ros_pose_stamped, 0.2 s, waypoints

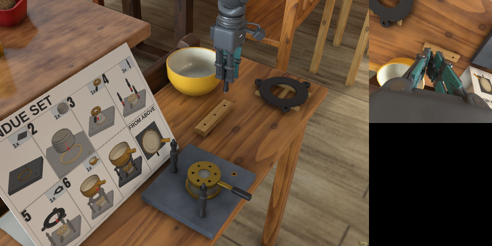R 661 12 135, 0 0 -100, -8 100 0, 14. Camera 216 824 770, 44 -61 -66, -81 -58 0
pose: {position: {x: 0.6614, y: 0.0124, z: 0.1349}, orientation: {x: 0.041, y: -0.999, z: -0.001, w: 0.001}}
gripper: {position: 0.0136}

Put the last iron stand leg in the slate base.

pose: {position: {x: 0.6560, y: 0.0198, z: 0.1357}, orientation: {x: 0.067, y: -0.998, z: -0.002, w: 0.001}}
gripper: {position: 0.0000}
